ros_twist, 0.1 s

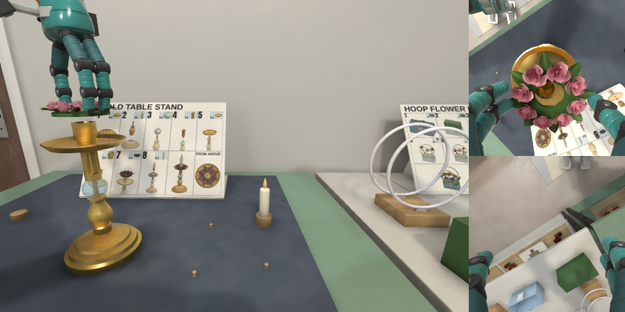R 418 -303 336, 4 -1 -100, 0 100 -1, 126, tips 0 -75 146, 12 74 147, -12 74 147. L 371 449 286, 0 0 -100, 6 100 0, 93, tips 0 59 146, 12 -53 147, -12 -50 147. Base. Camera 188 49 295, 82 50 -26, 52 -85 0

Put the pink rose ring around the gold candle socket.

right_twist: {linear: {x: 0.000, y: 0.000, z: 0.000}, angular: {x: 0.00, y: 0.00, z: 0.00}}
right_gripper: {position: 0.126}
right_thumb: {thumb_x: 0.000, thumb_y: 0.000, thumb_z: 0.000}
right_index: {index_x: 0.000, index_y: 0.000, index_z: 0.000}
right_middle: {middle_x: 0.000, middle_y: 0.000, middle_z: 0.000}
left_twist: {linear: {x: -0.011, y: -0.019, z: -0.012}, angular: {x: 0.00, y: 0.00, z: 0.00}}
left_gripper: {position: 0.078}
left_thumb: {thumb_x: 0.000, thumb_y: 0.000, thumb_z: 0.000}
left_index: {index_x: 0.000, index_y: 0.000, index_z: 0.000}
left_middle: {middle_x: 0.000, middle_y: 0.000, middle_z: 0.000}
cmd_vel: {linear: {x: 0.000, y: 0.000}, angular: {z: 0.00}}
